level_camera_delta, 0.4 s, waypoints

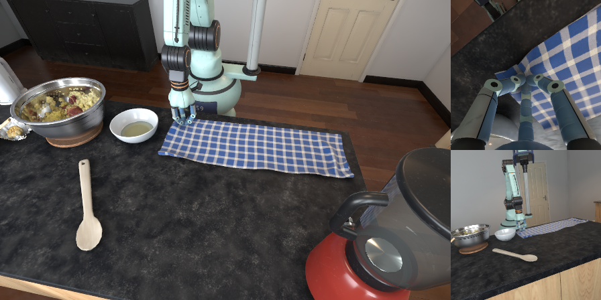R -142 552 681, -1 100 0, 34 0 -94, 0, tips 0 -9 147, 6 5 146, -3 3 146. Camera 570, 2 72 69, 100 -3 0

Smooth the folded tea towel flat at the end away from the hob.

R497482497499500499533t500525483i470481473m528483474
